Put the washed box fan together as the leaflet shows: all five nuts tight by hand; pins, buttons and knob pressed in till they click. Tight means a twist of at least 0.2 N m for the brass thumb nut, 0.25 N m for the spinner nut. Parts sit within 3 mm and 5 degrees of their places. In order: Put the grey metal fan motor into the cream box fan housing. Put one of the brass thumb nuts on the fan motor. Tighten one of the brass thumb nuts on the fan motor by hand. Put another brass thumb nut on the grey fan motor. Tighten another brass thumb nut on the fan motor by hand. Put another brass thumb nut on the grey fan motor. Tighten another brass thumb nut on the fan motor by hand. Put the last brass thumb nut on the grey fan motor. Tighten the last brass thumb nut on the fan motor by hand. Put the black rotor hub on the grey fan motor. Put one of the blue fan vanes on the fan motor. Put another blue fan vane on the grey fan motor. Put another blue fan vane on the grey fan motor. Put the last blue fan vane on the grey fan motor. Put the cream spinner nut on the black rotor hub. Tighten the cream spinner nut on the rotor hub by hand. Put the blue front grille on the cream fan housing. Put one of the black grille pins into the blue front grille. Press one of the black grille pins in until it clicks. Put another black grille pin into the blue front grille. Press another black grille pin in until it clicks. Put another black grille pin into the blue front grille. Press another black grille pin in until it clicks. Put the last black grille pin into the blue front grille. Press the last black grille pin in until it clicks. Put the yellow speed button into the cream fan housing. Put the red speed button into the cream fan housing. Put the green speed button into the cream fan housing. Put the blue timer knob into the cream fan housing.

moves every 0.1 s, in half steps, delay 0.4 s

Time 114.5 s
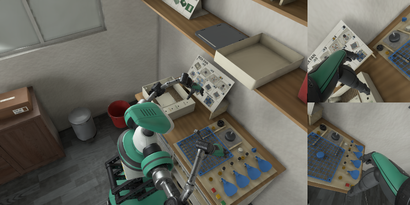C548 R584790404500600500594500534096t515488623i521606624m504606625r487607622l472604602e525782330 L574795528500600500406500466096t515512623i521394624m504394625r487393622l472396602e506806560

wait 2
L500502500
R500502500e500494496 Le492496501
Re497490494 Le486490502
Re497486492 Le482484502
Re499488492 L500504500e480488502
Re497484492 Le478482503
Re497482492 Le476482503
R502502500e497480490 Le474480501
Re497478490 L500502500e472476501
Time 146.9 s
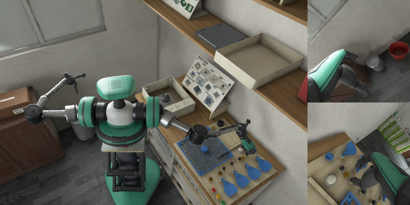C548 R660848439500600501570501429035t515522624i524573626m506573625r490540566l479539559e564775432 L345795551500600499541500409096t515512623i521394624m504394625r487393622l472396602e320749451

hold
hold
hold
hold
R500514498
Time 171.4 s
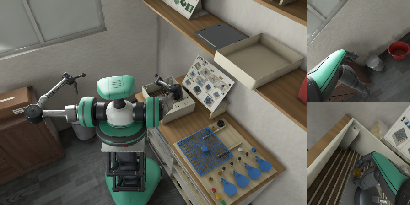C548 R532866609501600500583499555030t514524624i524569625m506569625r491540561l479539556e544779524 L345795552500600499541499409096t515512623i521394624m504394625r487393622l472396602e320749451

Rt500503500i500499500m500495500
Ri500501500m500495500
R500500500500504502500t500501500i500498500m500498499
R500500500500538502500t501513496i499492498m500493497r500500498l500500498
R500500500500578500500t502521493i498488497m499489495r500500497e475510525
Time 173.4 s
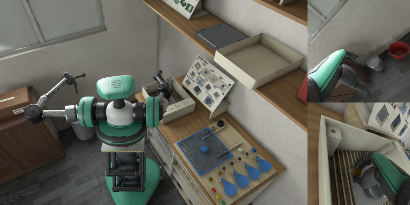C548 R532866609501600500599499484020t515529624i524565625m506564625r491540559l478540554e521785534 L345795552500600499541499409096t515512623i521394624m504394625r487393622l472396602e320749451

R500496498500390502500m500501500
R500496498500386502500i500499500m501500500r499500507l500499505
R500498498500386500500t500505500i500497500m501498500r499500506e560478448
R500498498502394500500t500501500i500498500r500500505e540472465
R500498500502434502500t500504500i500495500m500496500
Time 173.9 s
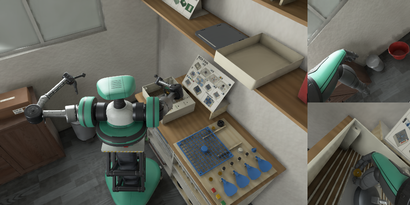C548 R532866609501600499575500566028t515525624i524569625m506569625r491540559l478540554e545778524 L345795552500600499541500409096t515512623i521394624m504394625r487393622l472396602e320749451

Rt500503500i500495500m500496500l501500501
Ri500495500m500496500
R500498500500510500500t500505499i499497499m500498499
R498500498500546500500t502517495i498492497m499493497r500500498l500500498
R498500500500584502500t503528489i498486495m499488494r500500497e473512525
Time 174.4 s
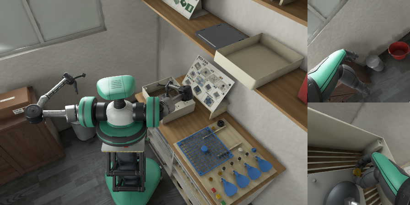C548 R532866608501600499514500599021t515529624i524565626m506565625r490540566l479539559e554773517 L345795552500600499541500409096t515512623i521394624m504394625r487393622l472396602e320749451

R500500502500604500500t504528488i498484494m499487494r500500497l501500497
R500498502500610498500t504528489i497483495m500486495r500500497e436518552
R500498502500612498500i497484495m500487495r500500497l501501497
R502500502500610500500r500500497
R500500500498594500500t505527489i497486495m500489495r500500497l500500498
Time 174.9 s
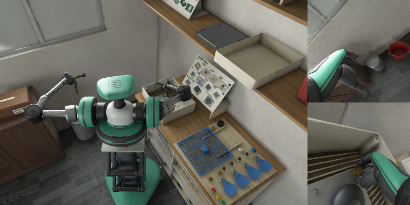C548 R532866608500600499553501585017t514531624i524564625m506563624r490540564l479539558e548776521 L345795551500600499541500409096t515512623i521394624m504394625r487393622l472396602e320749451

R500502500498576498500t505524491i497487496m500490496r500500497l500500498
R500502500498566498500t505523492i498488496m500491497l500500498
R500502498498552500500t503514496i499493498m500495498l500500499
Rt500503500i500499500m500499500r500500501l500500501
R502502500500494500500t499499500i499500500m500501500
